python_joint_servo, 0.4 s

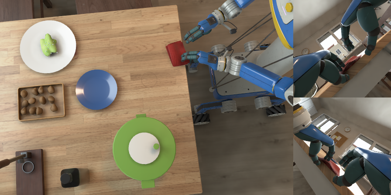R joints -25 12 -30 82 -1 32 0, 364 -61 778, 70 32 -64, 58 28 77, 44, tips 15 17 124, 21 76 126, 4 76 125. L joints -8 14 -55 69 57 49 -41, 389 19 754, 75 -19 -64, -62 15 -77, 25, tips 15 -30 124, 21 -72 125, 4 -68 126. Torso joints 750. Base. Camera 620 470 2160, -2 -21 -98, -99 11 0
right.servo_j([-0.431, 0.204, -0.516, 1.426, -0.020, 0.561, -0.006])
right.gripper.move(0.044)
right.move_thumb(0.015, 0.017, 0.124)
right.move_index(0.021, 0.076, 0.126)
right.move_middle(0.004, 0.076, 0.125)
left.servo_j([-0.144, 0.236, -0.962, 1.200, 0.991, 0.864, -0.715])
left.gripper.move(0.025)
left.move_thumb(0.015, -0.030, 0.124)
left.move_index(0.021, -0.072, 0.125)
left.move_middle(0.004, -0.068, 0.126)
torso.move(0.750)
base.move(0.000, 0.000, 0.000)

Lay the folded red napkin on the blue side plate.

right.move_thumb(0.016, 0.017, 0.125)
right.move_middle(0.004, 0.076, 0.126)
left.servo_j([-0.151, 0.240, -0.956, 1.221, 0.996, 0.847, -0.730])
left.gripper.move(0.015)
left.move_thumb(0.016, -0.036, 0.125)
left.move_middle(0.004, -0.059, 0.125)
